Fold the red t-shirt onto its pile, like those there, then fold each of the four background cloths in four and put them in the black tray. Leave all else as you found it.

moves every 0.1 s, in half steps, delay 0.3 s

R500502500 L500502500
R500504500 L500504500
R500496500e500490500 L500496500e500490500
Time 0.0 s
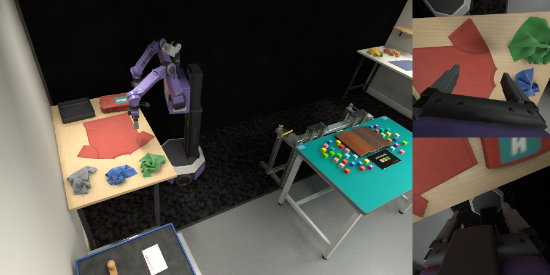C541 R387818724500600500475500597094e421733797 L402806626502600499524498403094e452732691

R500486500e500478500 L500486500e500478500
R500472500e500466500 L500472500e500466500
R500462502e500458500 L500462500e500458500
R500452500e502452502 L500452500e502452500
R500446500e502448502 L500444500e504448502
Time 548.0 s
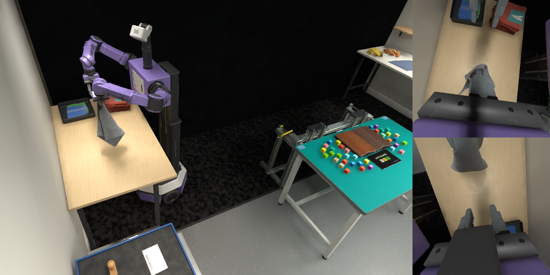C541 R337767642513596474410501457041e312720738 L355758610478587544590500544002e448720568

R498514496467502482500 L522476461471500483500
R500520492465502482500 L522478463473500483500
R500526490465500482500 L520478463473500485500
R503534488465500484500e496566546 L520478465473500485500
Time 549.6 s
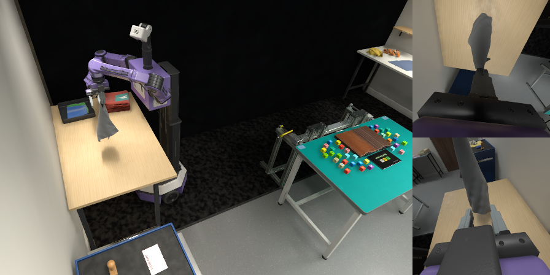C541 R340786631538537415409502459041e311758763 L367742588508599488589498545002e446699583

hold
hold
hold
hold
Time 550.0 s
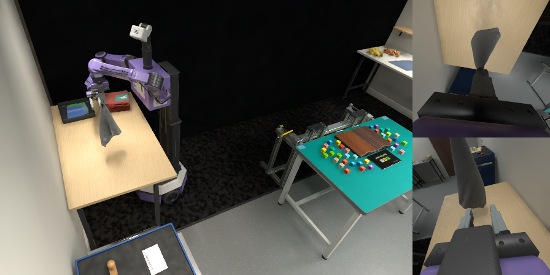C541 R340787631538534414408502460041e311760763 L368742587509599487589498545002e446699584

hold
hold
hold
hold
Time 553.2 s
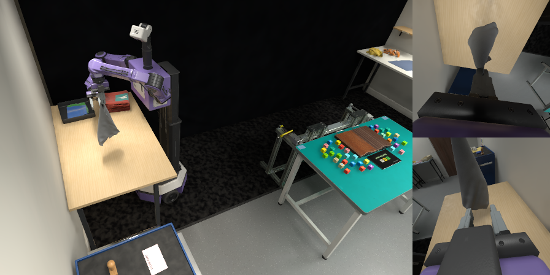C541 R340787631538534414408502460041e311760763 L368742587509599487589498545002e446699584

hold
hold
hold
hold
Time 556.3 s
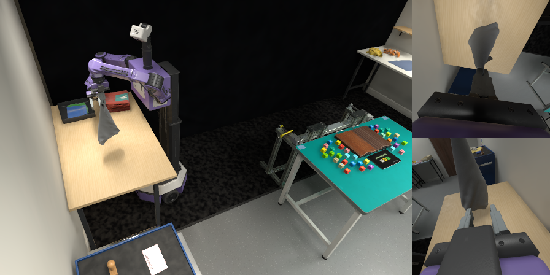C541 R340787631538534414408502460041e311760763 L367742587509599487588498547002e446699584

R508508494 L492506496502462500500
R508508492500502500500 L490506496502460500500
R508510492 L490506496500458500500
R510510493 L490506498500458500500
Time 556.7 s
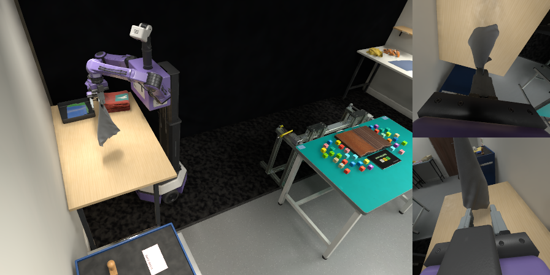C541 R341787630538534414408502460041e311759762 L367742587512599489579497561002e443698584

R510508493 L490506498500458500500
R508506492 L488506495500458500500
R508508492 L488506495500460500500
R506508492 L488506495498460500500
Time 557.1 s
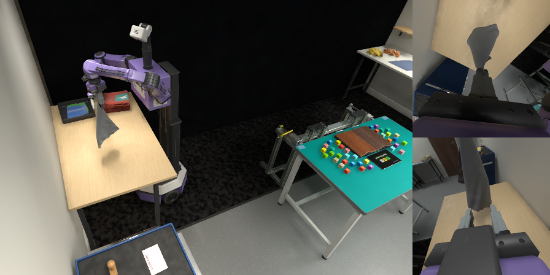C541 R343788629538534414408502461041e310759760 L365742586514599493562497579002e440698585

R508508494500502500500 L490506498498460500500
R508508494 L490506498498458500500
R510508495 L490506498498458500500
R510508493 L490506496498458502500
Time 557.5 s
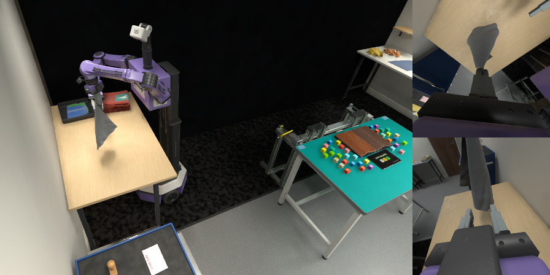C541 R344788627538534414408502461041e309758759 L363742585516599496540497591002e437699585

R508510492 L490508496498460502500
R508510492 L490508496500460502500
R508508492 L490506498500460500500
R508508492500502500500 L488506497500460500500
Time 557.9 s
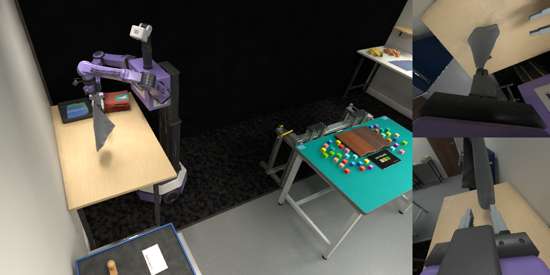C541 R346788626537534414408502461041e309757757 L362742585516599499516498599002e435699585

R508508492 L488506497498460500500
R508508492 L488506495498460502500
R508508492e497494490 L490504496500460502500
R510508493e497494490 L490504496500458500500
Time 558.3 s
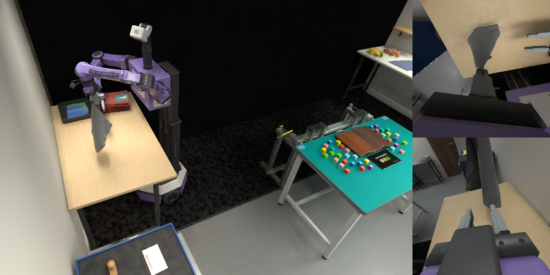C541 R347789625537534413408502462041e308755755 L360742585515599503491498600002e433700585

R510508493e497492488 L490506496502458500500
R510508493e497488486 L488506495502460500500
R508510494500502500500e497484486 L488506495502460500500
R508508492e495480486 L490504496500464500500
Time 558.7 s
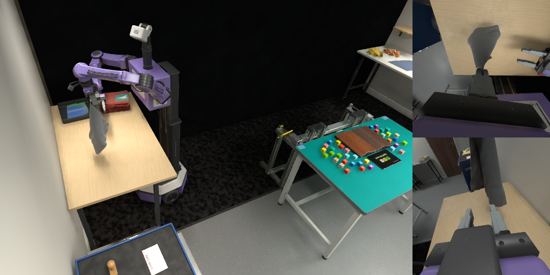C541 R349789623536534413407502462041e307754753 L359742585514599506467499594002e432701584

R508508494 L492506498500468500500
R506506494 L494506498500474500500e496498502
R504506496 L494506498502480500500
L496506498502488500500
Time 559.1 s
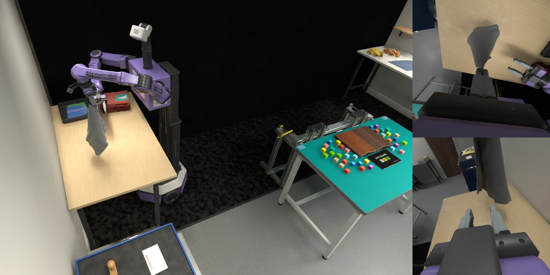C541 R350790622536534413407502463041e307751750 L357742584512599510446498584002e431702584

L498506500500494500500
hold
hold
hold
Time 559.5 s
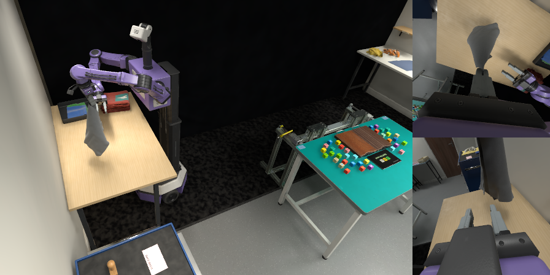C541 R351790621536534413407502463041e306750749 L356742584511599512437498577002e430702584

hold
hold
hold
hold
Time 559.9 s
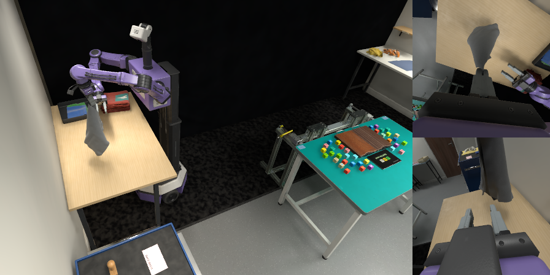C541 R351790621536534413407502463041e306750749 L356742584511599512436498577002e430702584

hold
hold
hold
hold
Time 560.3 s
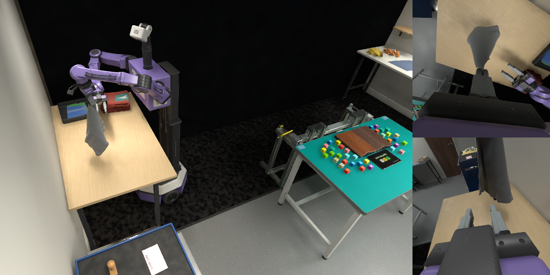C541 R351790621536534413407502463041e306750749 L356742584511599512436498577002e430702584

hold
hold
hold
hold
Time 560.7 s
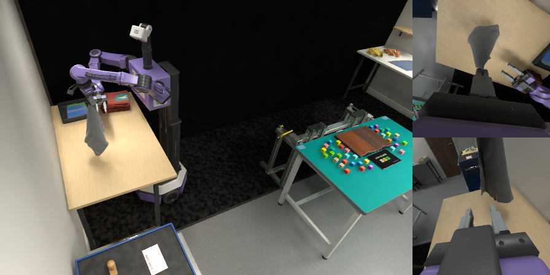C541 R351790621536534413407502463041e306750749 L356742584511599512436498577002e430702584

hold
hold
hold
hold
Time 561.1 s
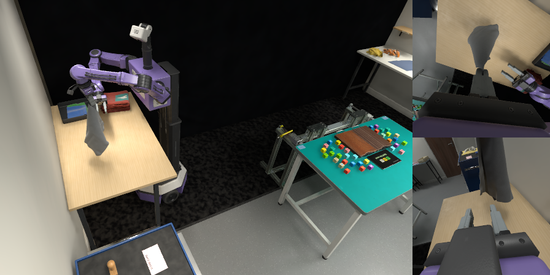C541 R351790621536534413407502463041e306750749 L356742584511599512436498577002e430702584

hold
hold
hold
hold
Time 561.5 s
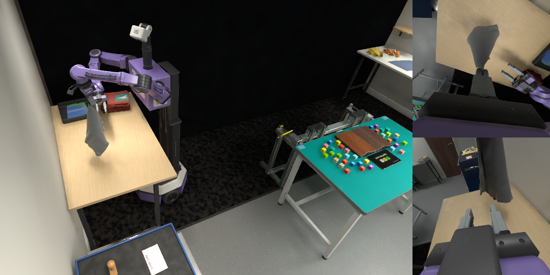C541 R351790621536534413407502463041e306750749 L356742584511599512436498577002e430702584

hold
R507506486500500500491
R513508471
R520510451
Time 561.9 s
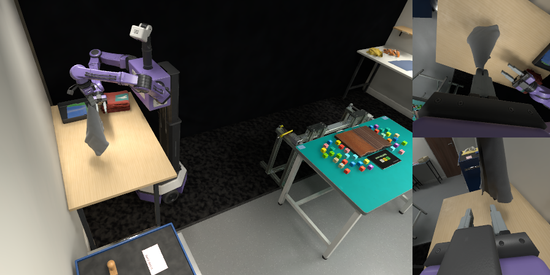C541 R351790621536534413407502463041e306750749 L356742584511599512436498577002e430702584

R525514439 L500506498
R525516431
R528518429
R528522429
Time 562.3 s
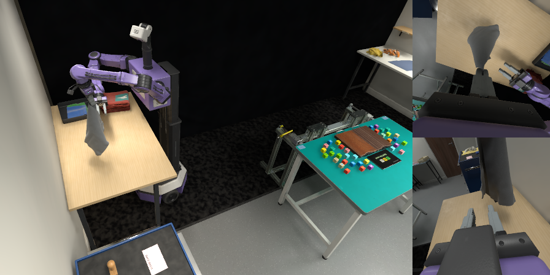C541 R354791614536534413407502463032e305755742 L356742584511599512436498577002e430702584

R527526433
R523524443
R516522455
R509514472
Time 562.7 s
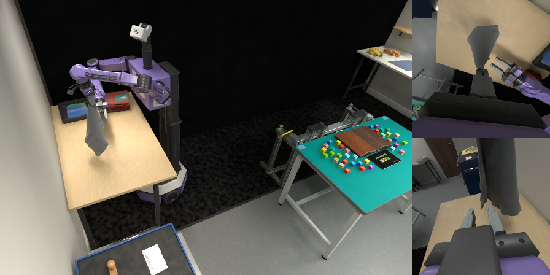C541 R359793602536534413407503463032e306763729 L356742584511599512436498577002e430702584

hold
hold
hold
hold
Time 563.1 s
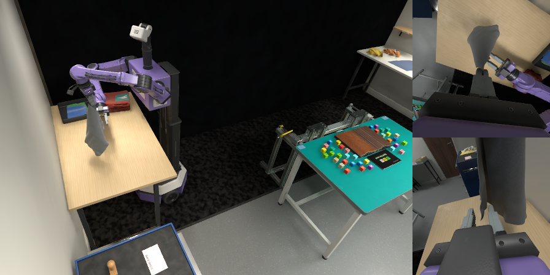C541 R361795596536534413407502463032e308766723 L356742584511599512436498577002e430702584

R500508500
hold
hold
R500506500500500500468
hold
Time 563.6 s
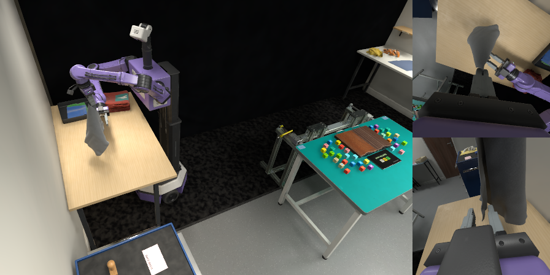C541 R361796596536534413407502463032e308767723 L356742584511599512436498577002e430702584

hold
hold
hold
hold
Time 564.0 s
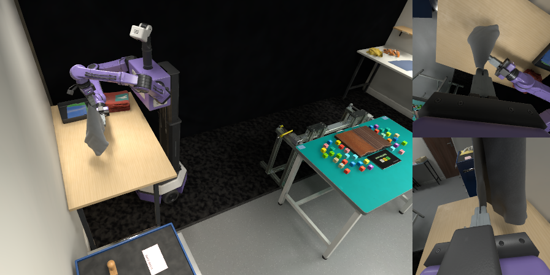C541 R361796596536534413407502463002e308767723 L356742584511599512436498577002e430702584

hold
hold
hold
hold
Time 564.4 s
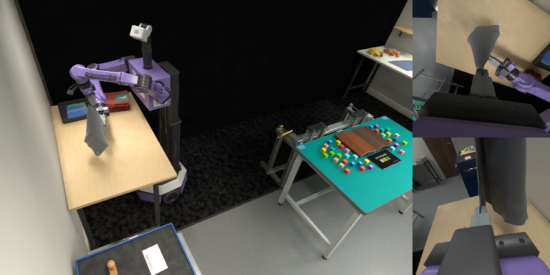C541 R361796596536534413407502463002e308767723 L356742584511599512436498577002e430702584

hold
hold
hold
R500504502
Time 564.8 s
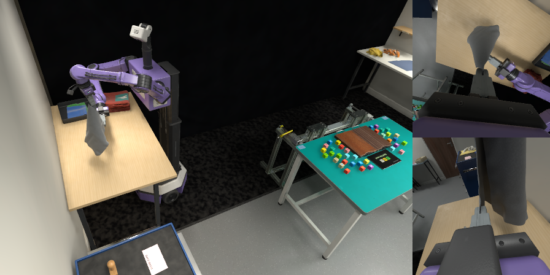C541 R361796596536534413407502463002e308767723 L356742584511599512436498577002e430702584

R498500506504502502500 L502506498
R494494510510506504500 L504508496500500502500
R491488516518508507500 L508508494498500504500
R491482520524510509500 L510510493
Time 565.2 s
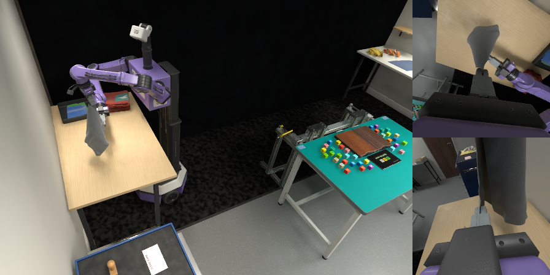C541 R361795596535535413407502463002e308766723 L356742584511599512436498577002e430702584

R487478523529512511500 L512510491496500504500
R487474525533514512500 L515510489496500504500
R483472529533516512500 L515510489496498506500
R484470531533516512500 L516512491496498506500
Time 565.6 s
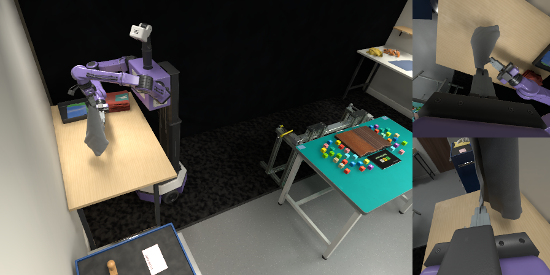C541 R359792599528547416405502469002e306760723 L357743583509599510437498577002e433702583

R484472531534516510500 L514512493496500504500
R484472531534514508500 L514512495496500504500
R485472529534514506500e511436489 L512512497496500504500
R485472529534514504500 L510512498496500504500
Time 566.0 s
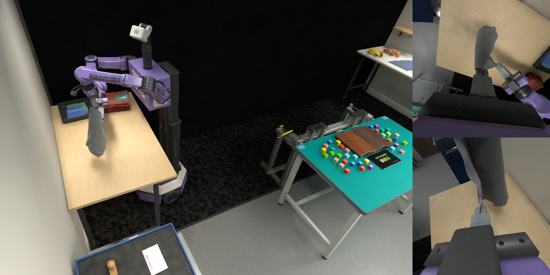C541 R356787605517564425402501479002e306746722 L360744581506600508436498577002e437703581

R485472529534514504500 L512514499496500504500
R485470529532516504500 L512514499
R487470529532516502500 L512514499498500504500
R486472531532518502500 L512514501
